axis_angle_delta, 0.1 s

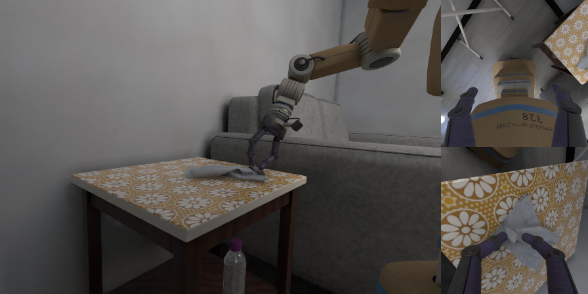R 221 -541 537, 44 23 -87, 77 41 49, 24, tips 0 -21 146, 0 20 147. L 284 -10 919, 0 0 -100, 0 -100 0, 126, tips 0 75 146, 0 -74 147. Camera 386 98 650, -9 -99 -11, -100 9 3

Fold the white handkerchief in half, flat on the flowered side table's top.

right position: 0.0 0.0 1.0; rotation: -0.38 0.34 0.86 2.0; gripper: 2.5; thumb: 0.0 0.0 0.0; index: 0.0 0.0 0.0
left position: 0.0 0.0 0.0
